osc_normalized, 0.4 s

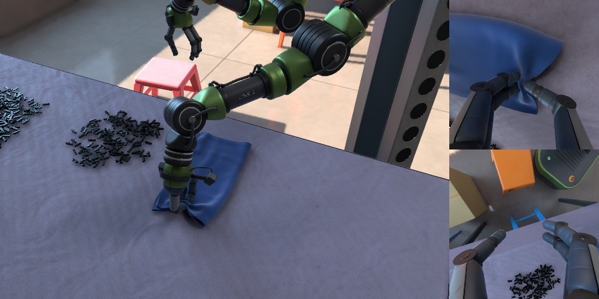R 560 -236 852, -9 13 -99, -56 81 16, 60, tips 0 -39 146, 12 38 146, -12 38 147. L 730 324 758, -12 -16 -98, 60 77 -20, 4, tips 0 8 142, 12 -14 146, -12 -13 145. Camera 927 1075 1536, -29 -73 -62, -94 35 3

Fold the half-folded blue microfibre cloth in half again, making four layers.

[0.000, 0.001, 0.001, 0.000, 0.000, 0.000, 0.04, 0.000, 0.000, 0.000, 0.000, 0.000, 0.000, 0.000, 0.000, 0.000, -0.130, -0.154, 0.279, 0.189, -0.162, -0.002, 1.00, 0.000, 0.000, 0.000, 0.000, 0.000, 0.000, 0.000, 0.007, -0.006]
